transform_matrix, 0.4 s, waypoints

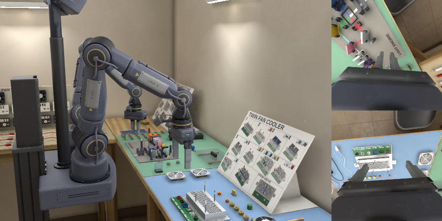R 360 -369 161, 0 0 -100, 0 100 0, 110. L 356 319 80, 0 0 -100, -77 64 0, 18. Base. Camera -68 -1518 605, 30 93 -21, 95 -31 0
right matrix: -1.000 0.000 -0.002 0.360 0.000 1.000 0.000 -0.369 0.002 0.000 -1.000 0.161; gripper: 0.110
left matrix: -0.643 -0.766 0.002 0.356 -0.766 0.643 -0.005 0.319 0.003 -0.004 -1.000 0.080; gripper: 0.018
base: 0.000 0.000 0.000

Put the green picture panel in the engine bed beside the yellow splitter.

right matrix: -1.000 0.000 -0.002 0.361 0.000 1.000 0.000 -0.369 0.002 0.000 -1.000 0.161
left matrix: -0.155 -0.988 0.000 0.331 -0.988 0.155 0.002 0.431 -0.002 0.000 -1.000 0.079
